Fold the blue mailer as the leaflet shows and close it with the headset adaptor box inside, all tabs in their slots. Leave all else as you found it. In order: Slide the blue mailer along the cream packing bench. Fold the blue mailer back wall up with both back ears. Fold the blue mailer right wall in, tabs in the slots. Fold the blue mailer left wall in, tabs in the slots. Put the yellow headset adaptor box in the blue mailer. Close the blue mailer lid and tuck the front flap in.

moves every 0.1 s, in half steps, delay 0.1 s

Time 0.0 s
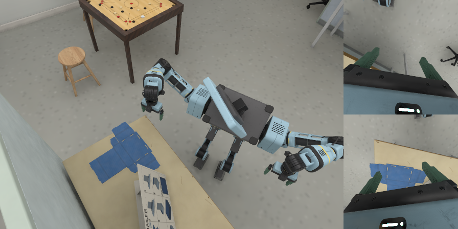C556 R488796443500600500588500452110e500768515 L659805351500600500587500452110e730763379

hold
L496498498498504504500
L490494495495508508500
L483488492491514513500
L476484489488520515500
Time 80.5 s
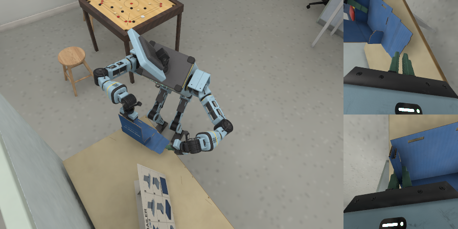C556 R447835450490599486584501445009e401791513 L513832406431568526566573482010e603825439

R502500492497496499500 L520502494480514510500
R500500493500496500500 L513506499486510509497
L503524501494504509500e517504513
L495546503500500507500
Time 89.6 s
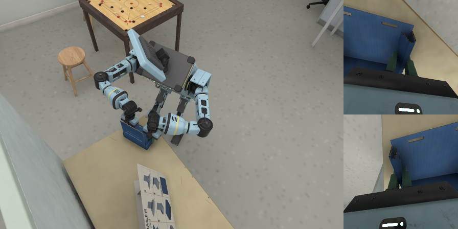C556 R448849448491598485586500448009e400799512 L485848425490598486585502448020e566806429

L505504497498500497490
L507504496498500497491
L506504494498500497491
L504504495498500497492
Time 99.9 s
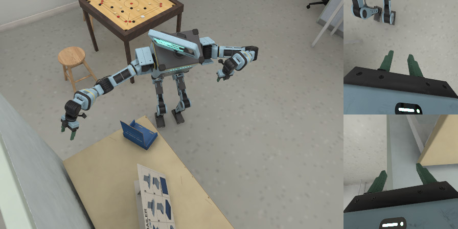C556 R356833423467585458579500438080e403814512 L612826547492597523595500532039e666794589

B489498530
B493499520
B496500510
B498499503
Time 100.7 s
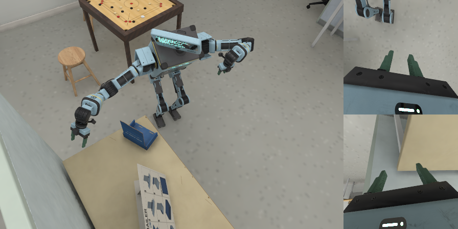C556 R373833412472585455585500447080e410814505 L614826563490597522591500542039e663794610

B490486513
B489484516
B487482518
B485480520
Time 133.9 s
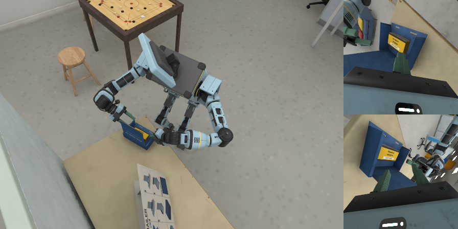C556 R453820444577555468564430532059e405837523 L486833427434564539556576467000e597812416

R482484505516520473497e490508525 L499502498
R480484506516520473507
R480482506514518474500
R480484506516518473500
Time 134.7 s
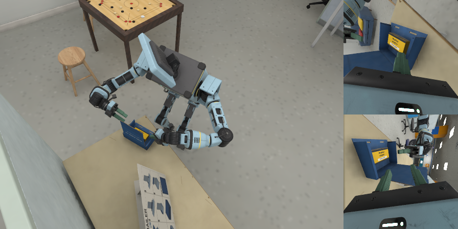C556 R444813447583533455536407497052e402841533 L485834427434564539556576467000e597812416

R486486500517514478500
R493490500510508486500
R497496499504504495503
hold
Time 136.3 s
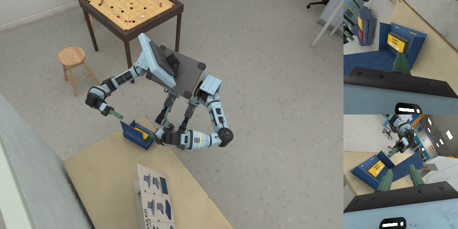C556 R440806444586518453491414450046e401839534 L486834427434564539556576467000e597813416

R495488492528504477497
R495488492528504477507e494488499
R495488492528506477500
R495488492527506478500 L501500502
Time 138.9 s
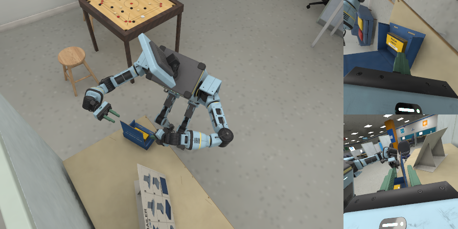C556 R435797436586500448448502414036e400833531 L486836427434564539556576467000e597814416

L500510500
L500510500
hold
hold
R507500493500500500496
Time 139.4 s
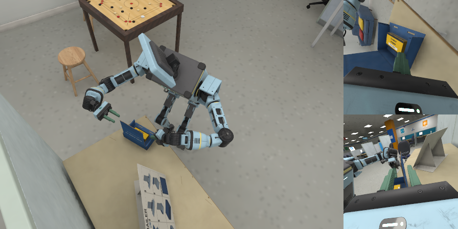C556 R435796436586500448448502414036e400833531 L486836427434564539555577467000e598814417

R517500489500500500490
R525500484
R529500482500500500494
R532500480 L500508500
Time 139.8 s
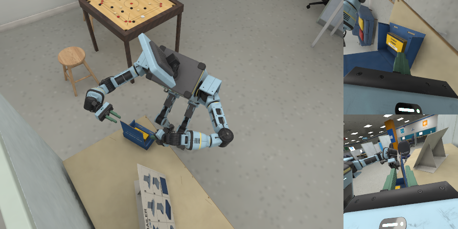C556 R439796434586500448448502414026e400833529 L486836427434564539555577467000e598814417

R531500482500500500496
R526500486e504496491
R517500489
R508500495
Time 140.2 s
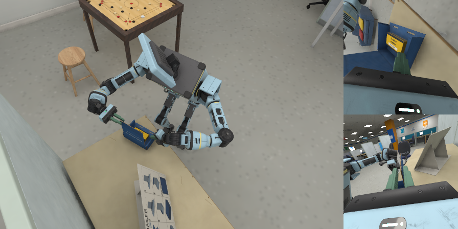C556 R445796430586500448448501414016e402833526 L486836427434564539555577468000e598814416

hold
hold
R499500498500500500484
hold
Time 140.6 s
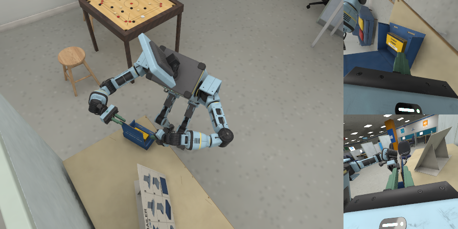C556 R446796429586500448448501414016e402833525 L486836427434564539555577467000e598814416

hold
hold
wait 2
R501500502493500504500
R503500505485500510500
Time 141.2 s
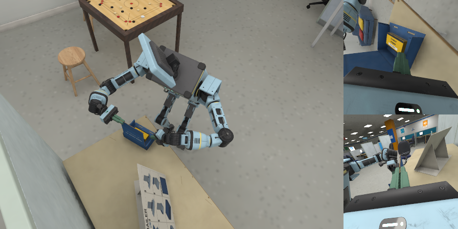C556 R446796429586500448448501414002e402833525 L486836427434564539555577467000e598814416

R503502508479500511500
R504502510474500514500
R506502510470500519500
R506504510468500520500
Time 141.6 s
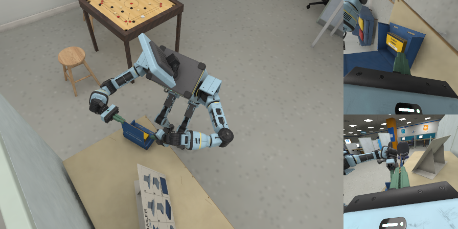C556 R447796431585500448449485415002e402835526 L486836427434564539555577467000e598814416

R506506510468500520500
R505506508468500520500
R505508508468500520500
R505508508468500520500
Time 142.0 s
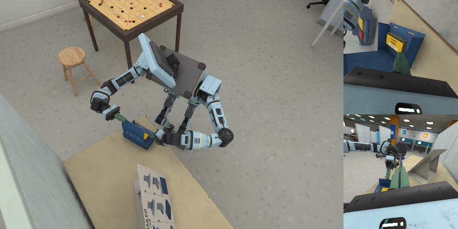C556 R449797433585500448453459422002e403838527 L486836427434564539555577468000e598814416

R505510508468500520500
R504510507466500521500
R504512507466498521500e503510505
R504512507468498520500
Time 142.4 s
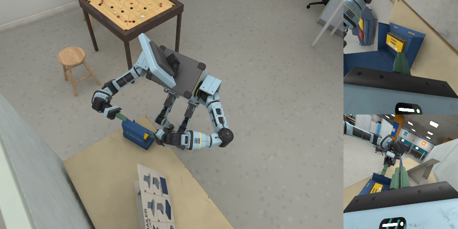C556 R450799435585500448460435435002e404842528 L486836427434564539555577468000e598814416

R504512507468500520500
R503514505468500520500
R502514503468500520500
R502514503470500519500
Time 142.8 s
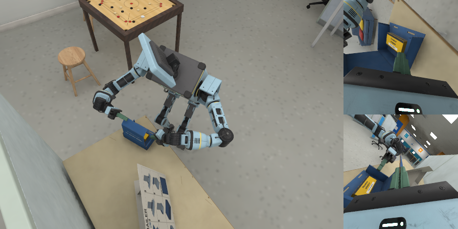C556 R451801437585500448472416453002e405844529 L486836427434564539555577467000e598814417

R502514503470500519500
R500514504468500520500
R499514503468500520500
R498512501470500519500
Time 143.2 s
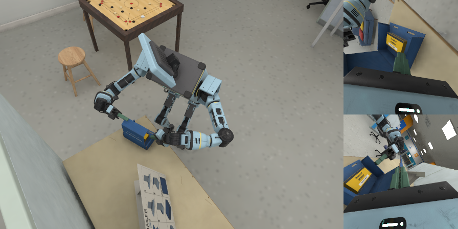C556 R452804438585500448484405474002e407848530 L486836427434564539555577468000e598814417

R498510501473500517500
R498508501478500514500
R497504499486500509500
R497502499
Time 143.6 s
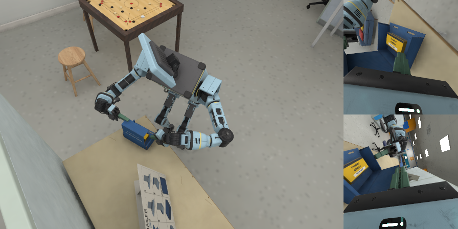C556 R452806439585500448496400494002e409851530 L486836427434564539555577468000e598814417

hold
hold
R497502499492500505500
R497506499483500511500
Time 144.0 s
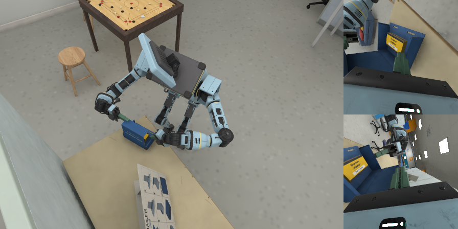C556 R452806438585500448498400497002e409851530 L486836427434564539555577468000e598814417

R497510499476500515500
R497514499471500518500
R498514497468500520500
R498514497468500520500
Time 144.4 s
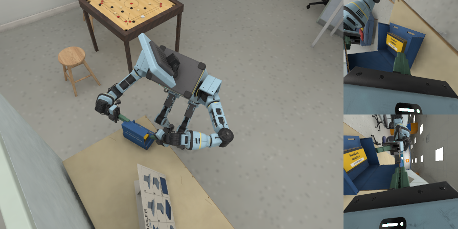C556 R452809438585500448509402516002e411853529 L486836427434564539555577468000e598814417

R498514497468500520500
R497512495468500520500
R497512495468500520500
R496512493468500520500
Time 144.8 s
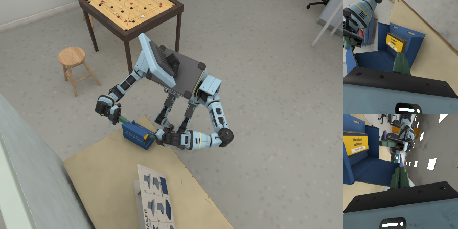C556 R451812438586500448523410538002e413856528 L486836427434564539555577468000e598814417

R496512493468500520500
R495512492468500520500
R495510492467500519500e505502497
R495508492467500519500
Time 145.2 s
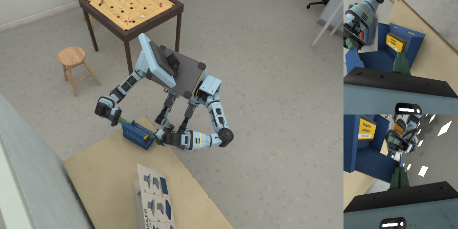C556 R450814436586500449535426558002e415858527 L486836427434564539555577467000e598814417

R494508490470502519500
R494506490471502518500
R495504492476502515500
R494502494482502509500
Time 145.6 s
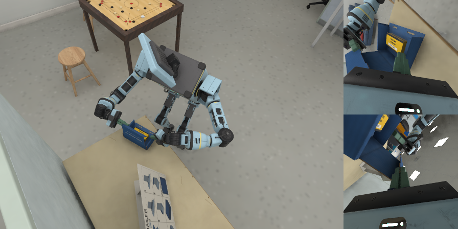C556 R450816434586500449543446572002e417858525 L486836427434564539555577467000e598814417

R495502496485502507500
R496502498489502505500
hold
R499498498498500501500
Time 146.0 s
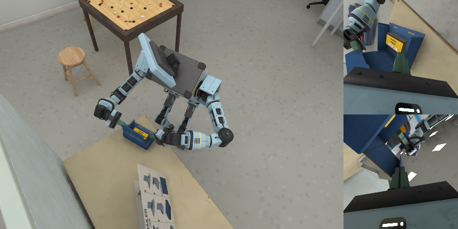C556 R449816434586500448546455576002e417858525 L486836427434564539555577467000e598814417

R499498498
hold
R498500501
R500500504
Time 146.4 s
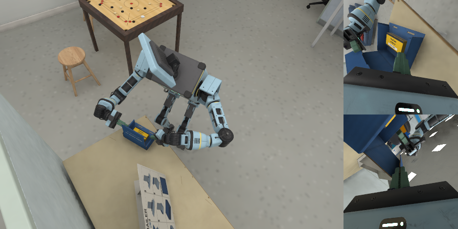C556 R449816434586500448546455576002e417858525 L486836427434564539555577467000e598814417

R504500510
R507500515502500499500
R510500520
R512502523502500499500
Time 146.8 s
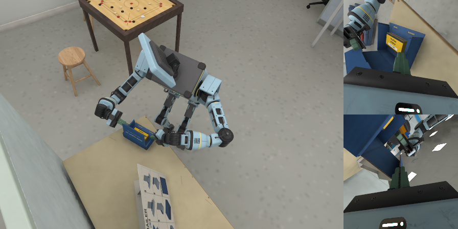C556 R450816436586500448546454576002e417859526 L486836427434564539555577467000e598814417

R514506526
R514506526502500499500
R516508525502498499500
R517510527502498499500
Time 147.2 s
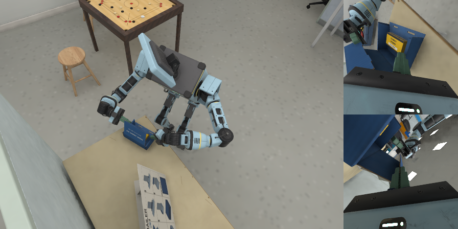C556 R453817441585500447546452575002e417863531 L486836427434564539555577467000e598814417

R518514529502498499500
R517514527504498500500
R518516524
R516518525503498501500
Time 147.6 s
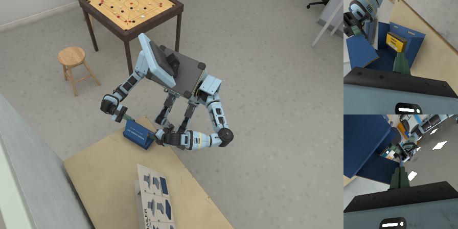C556 R457820447585499447545450574002e418866536 L486836427434564539555577467000e598814417

R516520525504498500500
R515520524
R513522520503498501500
R512524519503498501500
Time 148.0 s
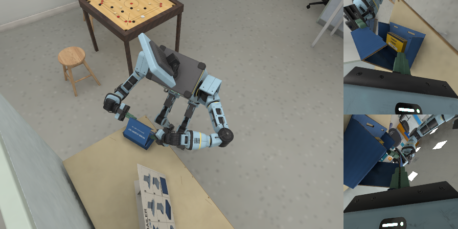C556 R460824452585499447545448573002e419870542 L486836427434564539555577468000e598814417

R512524519504498500500
R510522515
R509520514
R506518510503498501500
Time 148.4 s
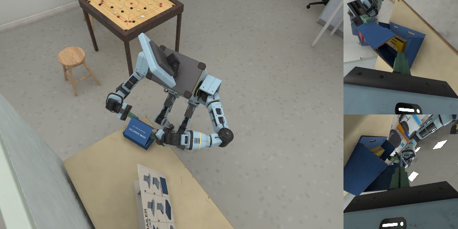C556 R462828456585499447544447572002e421873547 L486836427434564539555577468000e598814417

R504514507
R502508503
hold
hold
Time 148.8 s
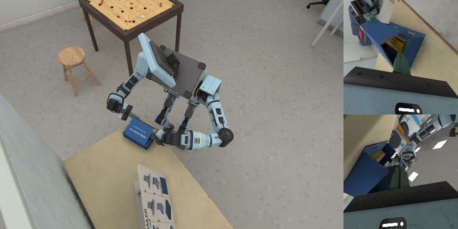C556 R463830457585499448544446572002e422874550 L486836427434564539555577468000e598814417

L510498496499502498500
L515486493
L512470497499502498500
L508458502
L505452504
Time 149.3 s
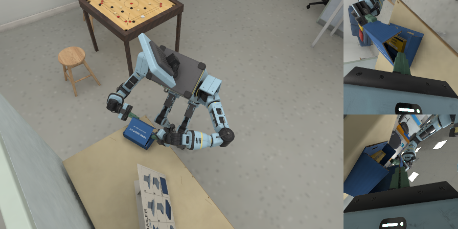C556 R463831457585500448544446572002e422874550 L488833426435565539555576467000e599813417

L503450505
L498458508
L490466511
L476482518
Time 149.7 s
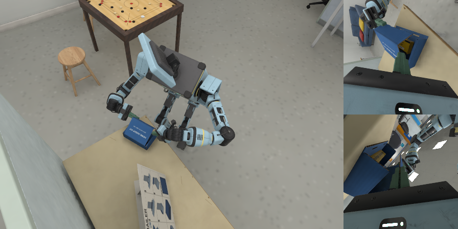C556 R463831457585500448544446572002e422874550 L489823428435565539555576466000e598808416

L464498525e471488495
L459508529
L459510526
L467510519
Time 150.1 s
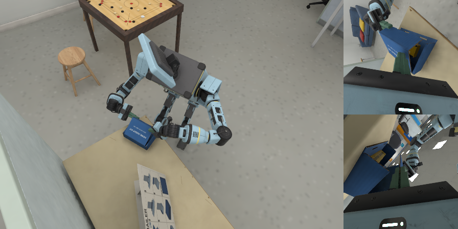C556 R463831457585500448544446572002e422874549 L482821432435565540556576466000e592806415

L478510514
R502500499500500500500 L488508510
hold
hold
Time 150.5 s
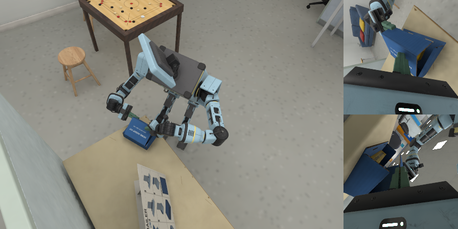C556 R463831458586500448543446572002e422874550 L477822435435565539555576466000e587806415

hold
R502498499500500500515
R502498499500500500507
hold
hold
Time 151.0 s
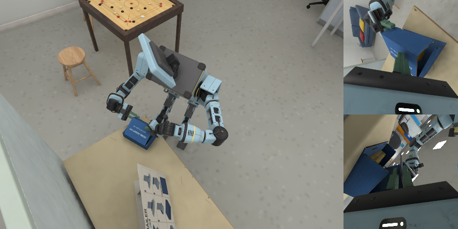C556 R463831458586500448543446572015e421874549 L477823436435565539555576466000e587806415

R499500498500500500506
hold
hold
hold
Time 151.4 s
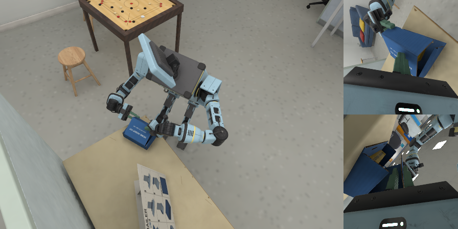C556 R463831457586500448543446572015e421874549 L477823436435565539555576466000e587806415

R498500501
R488500508502500499500
R475500516503500498500
R462498526503500498504
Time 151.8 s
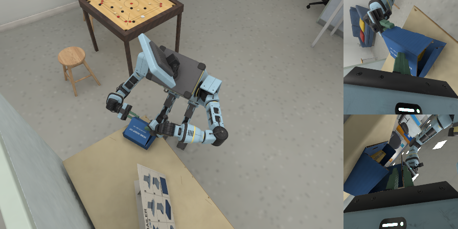C556 R461831458586500448543445571015e421874550 L477823436435565540555576466000e587806415

R460498530
R477502524499502506500
R498508515496504512493
R511512514491506520500 L501502502
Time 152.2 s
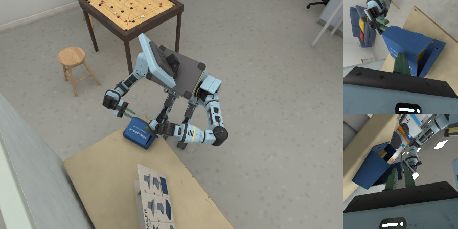C556 R455831464585502447545446571019e419873555 L477823436435565540555576466000e587806415

R515514516487508525496e496494531 L501506502
R516516518487510525500 L502508503
R516516518487510525500 L503512505
R516518514488508526500 L503514505
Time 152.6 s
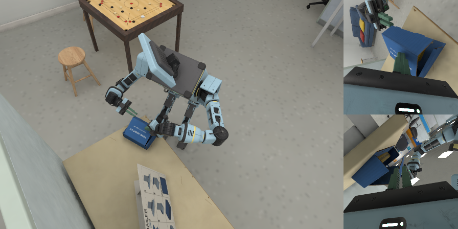C556 R458834467580511441558461571009e418872561 L477824436435565539555576466000e588806415

R517518508491508527500 L503514505
R521522496496510527500 L503518505
R524526485498510527497 L503520505
R525528479498508527500 L503520505
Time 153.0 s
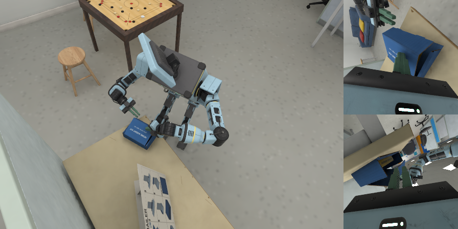C556 R463838468572524435569478569009e417871566 L478827437435565539555576466000e589808415

R523528481500508526495 L502518503
R523528481500510526500 L502518503
R523528481500510526500 L502516503
R518522484500508522500 L502516503
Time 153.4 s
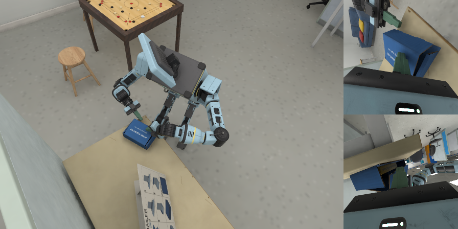C556 R468844464562536431576492564000e416870562 L478831438435565539555576466000e590810415

R512516490501506516500 L501512502
R507508496
L500502500
R500502500500500500500
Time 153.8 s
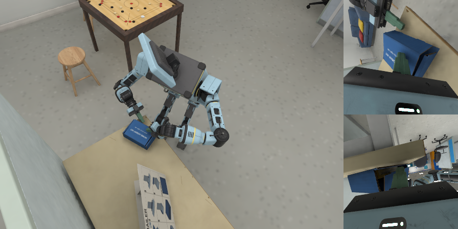C556 R470847462556542428579500561000e416870558 L478833439435565539555576466000e590811415

hold
hold
R497500495 L501500502
R492500491 L499500503
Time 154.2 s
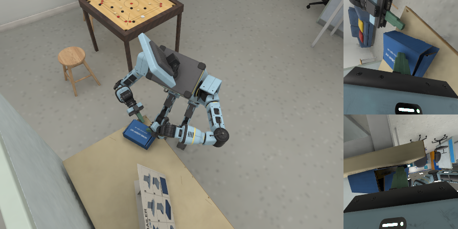C556 R470847461556542428579500561000e417871558 L478833439435565539555576466000e590811415

R491498489
R491498489 L498502501
R494500490 L500504500
R494500490 L501506502
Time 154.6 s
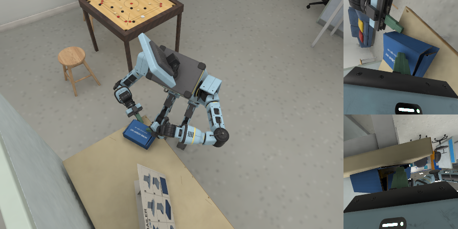C556 R468847459556542429579500561000e416870557 L478833439435565539555576466000e590811415

R495500492
R494500494 L500504500
hold
hold
